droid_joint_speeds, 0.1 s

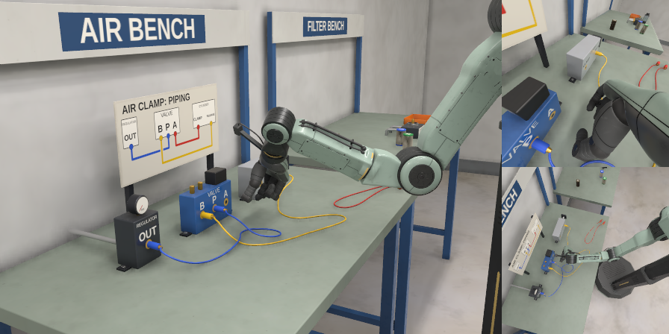R joints -79 25 91 -31 -104 112, 306 566 51, 4 44 -90, 81 -54 -23, 27, tips 21 24 130, 22 88 131, 8 53 87, -13 50 76. Torso joints 625. Base. Camera -975 743 500, 96 -13 -26, -14 -99 -2

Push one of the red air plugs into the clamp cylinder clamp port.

[0.21, -0.34, 0.55, -0.13, -0.17, -0.88, 0.65, -0.004, -0.028, 0.052, -0.012, 0.033, 0.057, 0.000, 0.000, 0.000, 0.000, -0.012, 0.009, 0.000, 0.000, 0.000, 0.00]
